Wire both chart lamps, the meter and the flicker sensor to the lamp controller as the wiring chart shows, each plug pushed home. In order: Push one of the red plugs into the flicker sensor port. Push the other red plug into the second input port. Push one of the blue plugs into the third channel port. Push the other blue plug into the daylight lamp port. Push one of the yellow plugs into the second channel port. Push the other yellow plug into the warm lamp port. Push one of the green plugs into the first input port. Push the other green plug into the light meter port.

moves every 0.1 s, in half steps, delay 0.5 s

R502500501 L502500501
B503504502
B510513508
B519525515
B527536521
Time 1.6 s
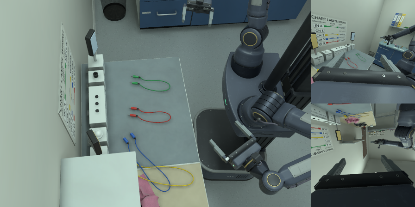C560 R556755500485507401599503485110e622700540 L571753366443507582581488558110e676738347

L495502493 B533543525
B536547528
B534545527
B530540524
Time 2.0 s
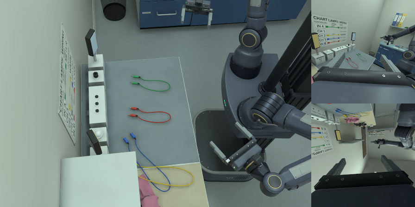C560 R552755494487507401599503487110e616700535 L569752361441507580580488559110e674738343

R503498504 B524531519
B514519511
hold
hold
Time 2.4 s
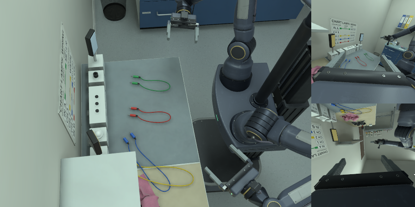C560 R535755468494507400600503494110e596700514 L562753336435507576575488565110e669738327

hold
hold
hold
hold
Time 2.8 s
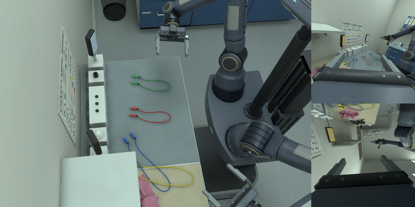C560 R527755454498507400600503498110e587700503 L559753324433507574573487568110e667737319

hold
R495520493510496498495
R488544483521490497487
R483568472534484499500
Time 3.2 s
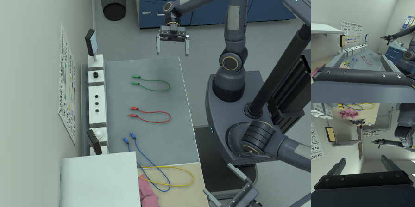C560 R528755455498507400600503498110e587700503 L560753324433507573573488568110e667738319

R482580469544480501477
R480588468550476506500
R481588471553474510485
R481584475555472515500
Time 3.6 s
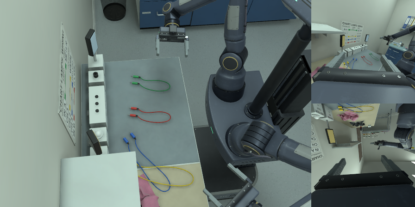C560 R527759453501514401600502501110e585701504 L560753324433507573573488568110e667738319

R480578482555470520493
R477570487551468522500
R476566491550468526492
R473560491546466529500
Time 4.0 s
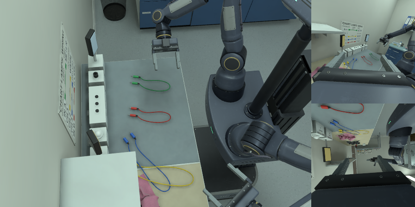C560 R522777447516546413598502519078e576703504 L560753324432507573572488568110e667738319

R469556494544466532493
R467556495542464533500
R464552496539464534493
R460550492536462535500
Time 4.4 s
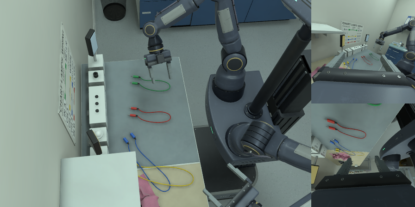C560 R517793443523577441591505542063e566705499 L560753324432507573572488568110e667738319

R457548488535460539494
R457546488532460540500
R456544485530458539494
R456540481527460537500
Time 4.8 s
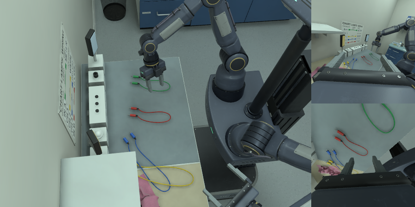C560 R510804442514595472575508566049e559706491 L560753324432507573572488568110e667738319

R459536478524462534497
R467528480519468529500
R473522483517472526500
R480516486510478520500
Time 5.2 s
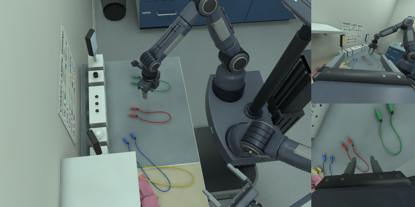C560 R501814439492600496550507586037e554707479 L560753324432507573572488568110e667738319

R487510489508484515500
R494504495505492509500
R500500500501498503497
R500500504500500500497
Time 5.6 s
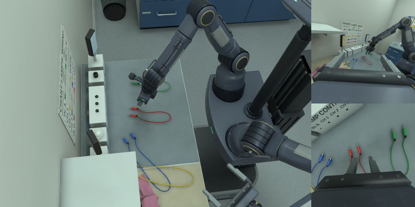C560 R493821434470595506526502596034e551708466 L560753324433507573572488568110e667738319

R501500503500500500497
hold
hold
hold
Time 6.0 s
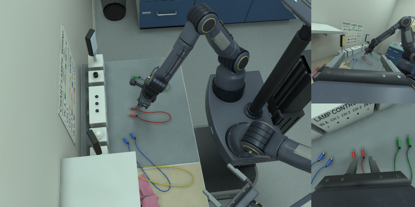C560 R491822432463593507519500598034e551709461 L560753324433507573573488568110e667738319

hold
hold
R502498505
hold
hold
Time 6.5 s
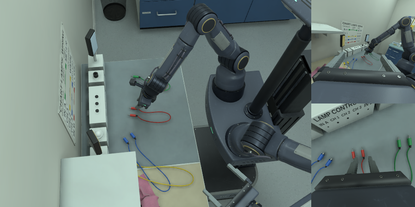C560 R491822432463593507519500598031e551709461 L560753324433507573573488568110e667738319

hold
R496514505500496500500
R488530506500490500500
R481542507498488499500
R480542504497488501500e468528498
R487536505
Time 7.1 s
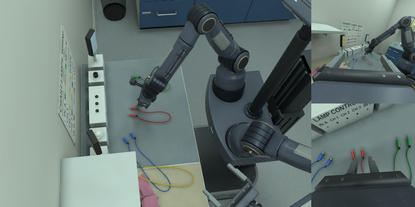C560 R491822432463593507519500598031e551709461 L560753324433507573573488568110e667738319

R494526504500496500500
R496518503
R497514501
R499508502
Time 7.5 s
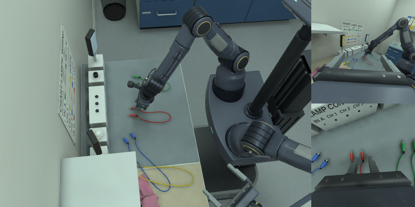C560 R487830433463593504511500599031e546713460 L560753324433507573572488568110e667738319

hold
hold
R501500503500500500469
hold
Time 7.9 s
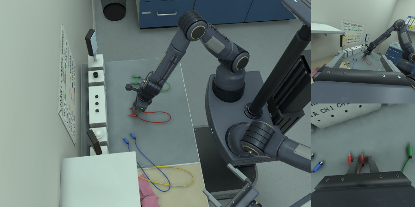C560 R486835433463593503509500600031e543716459 L560753324433507573572488568110e667738319

hold
hold
hold
hold
hold
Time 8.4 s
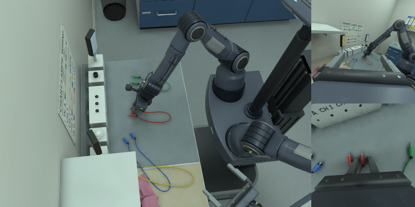C560 R486835433463593503509500600023e543716459 L560753324433507573573488568110e667738319

hold
R499480506500496500500
R496458513500492500500
R491438524499488502500
R485436541500486500500
R474456563500488500500
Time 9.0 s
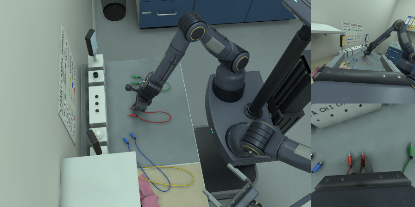C560 R486835433463593503509500600010e543716459 L560753324433507573573488568110e667738319

R461476586500492500500
R456494596500496500500
R458502597500496500500
R453506593499496502500
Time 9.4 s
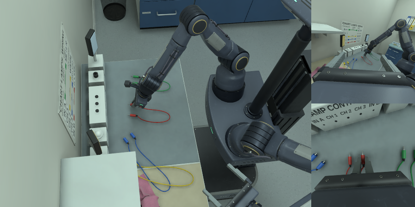C560 R485826436462593501503500600010e547712470 L560753324433507574573488568110e667738319

R450510585499494502500
R449518560500492500500
R450522536500490500500
R459522511500490500500
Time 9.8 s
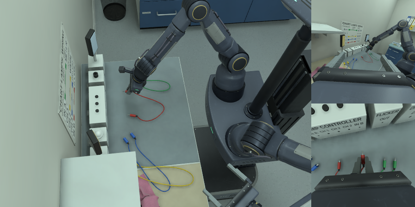C560 R477822454463593499498500600010e547713484 L560753324433507573573488568110e667738319

R471516501499492502500
R485508499
hold
R502500501
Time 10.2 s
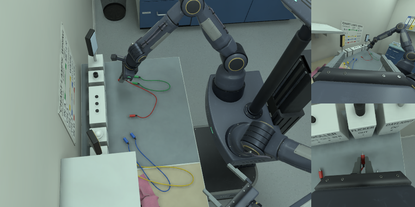C560 R466825469463593497493500600010e542721494 L560753324433507573573488568110e667738319

hold
hold
hold
R489498499500496500500
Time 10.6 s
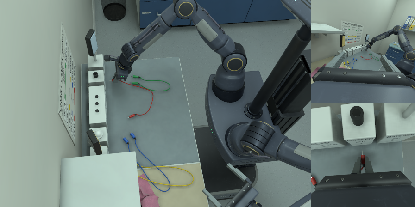C560 R460828469463593495488500599010e539724495 L560753324433507573573488568110e667738319

R478498496500494500500
R477498498
R483498498
R491498500
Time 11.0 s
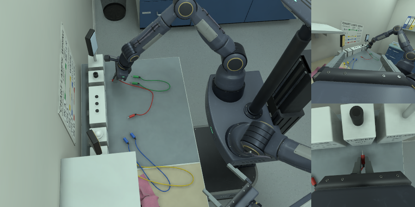C560 R461828469463593495488500599010e539724495 L560753324433507573573488568110e667738319

R493498501
R491498500
R489500499
R489500499
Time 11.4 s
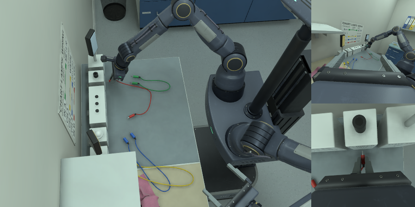C560 R456828468463593494486500599010e537727495 L560753324433507573572488568110e667738319

R487500498
R485500499
R486500498
R481500498
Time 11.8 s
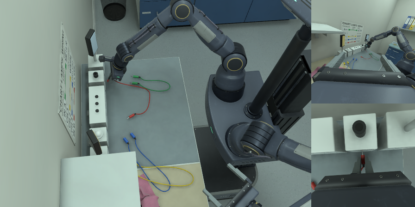C560 R454828468463593494486500599010e536728495 L560753324433507573573488568110e667738319

R479500497
hold
hold
R496500500
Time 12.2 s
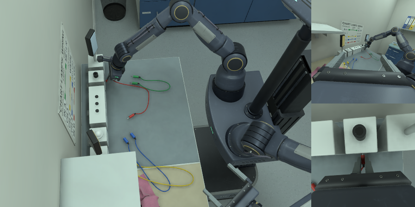C560 R453828468464593495486500599010e535730494 L560753324433507574573488568110e667738319

R502500501
R504500500
hold
hold
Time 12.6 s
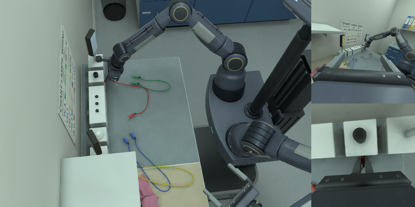C560 R452828468464593495486500599010e534731494 L560753324433507573573488568110e667738319

R504500500500498500521
hold
hold
hold
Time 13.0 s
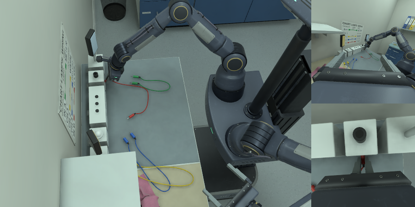C560 R452828468463593495486500599010e534730494 L560753324433507573572488568110e667738319

hold
R501498503
Re498506508
hold
hold
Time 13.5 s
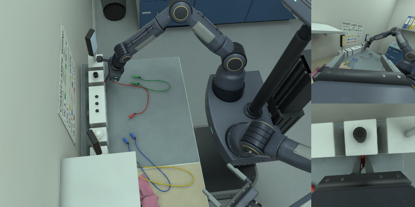C560 R452828468462593494485500599026e534730494 L560753324433507573573488568110e667738319

hold
hold
hold
hold
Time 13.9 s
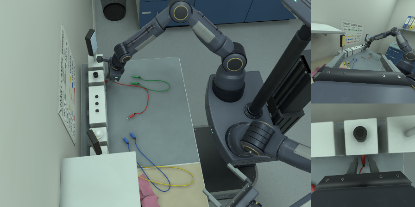C560 R452828468463593494485500599031e535730495 L560753324433507573573488568110e667738319

R501498498
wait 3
R513478504
R526456501
R542436491500498500500
R555438473501494498500
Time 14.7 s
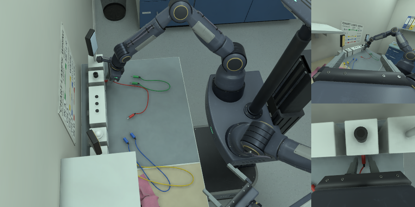C560 R452828468463593494485500599031e534730495 L560753324433507573573488568110e667738319

R565456443500488500500
R568482413500482500500
R568500400501478498500
R569506393501478498500
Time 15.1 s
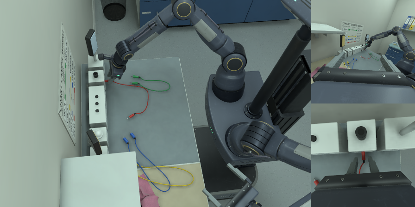C560 R456821467463593494485500599031e539724496 L560753324433507574573488568110e667738319

R566508399500480500500
R564510404498480499500
R553516421498484499500e493498468
R542522440500490500500
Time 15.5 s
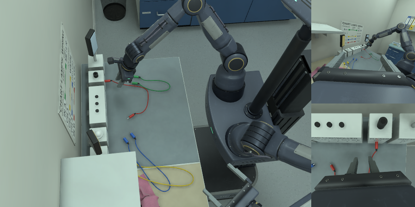C560 R470815451464593490473500596031e546716491 L560753324433507573573488568110e667738319

R533524458500494500500
R524520474
R514512489
R506504496
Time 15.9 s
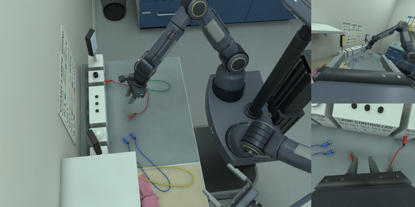C560 R482818431466593486461500592031e546714482 L560753324433507573573488568110e667738319

hold
hold
R496512500498490499500
R490526497498478499500
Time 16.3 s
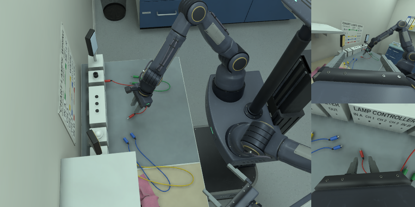C560 R487822425466593485458499591031e544714477 L560753324433507573573488568110e667738319

R485536495498470499500
R485540495499470502500
R487538496499476502500
R494532495500486500500
R496522498
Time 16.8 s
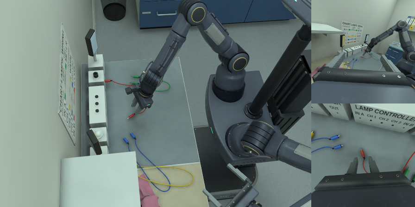C560 R487824424467593483454500589031e542716478 L560753324433507573573488568110e667738319

R498516499
hold
R502502501
hold
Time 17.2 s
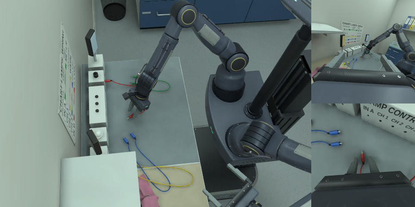C560 R484832423471593477438500579031e535724481 L560753324433507573572488568110e667738319

R502500501500500500468
hold
hold
hold
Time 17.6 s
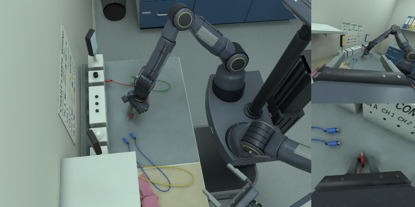C560 R483835422471593477438500578032e534725480 L560753324433507573573488568110e667738319

hold
hold
hold
hold
R499480506499504502500
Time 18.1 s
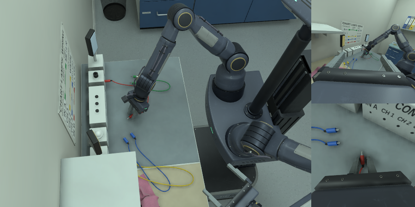C560 R483835422471593477438500578011e534725479 L560753324433507573573488568110e667738319

R497458512499510502500
R491436524500516500500
R485434541501524498500
R472452568500534500500
R463482586500540500500
R455500594500542500500
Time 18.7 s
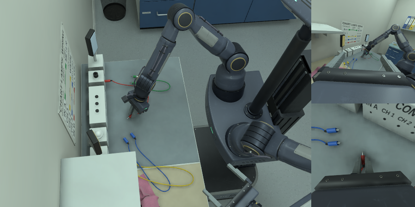C560 R483833423470593477439500579010e536723480 L560753324433507573573488568110e667738319

R449508588500542500500e493510514
R448518562499534502500
R450524536499526502500
R459522511500516500500
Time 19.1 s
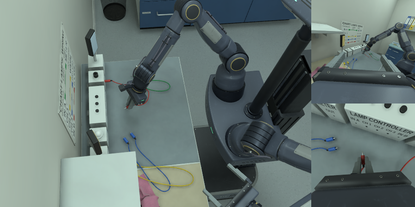C560 R477822435466593485459500591010e542717485 L560753324433507574573488568110e667738319

R471518501502510501500
R485508499
hold
R501498503
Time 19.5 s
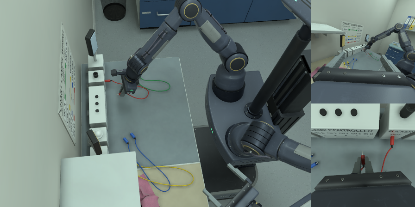C560 R468825448463593492481501598010e539721486 L560753324433507573572488568110e667738319

hold
hold
hold
R491498500499500497500
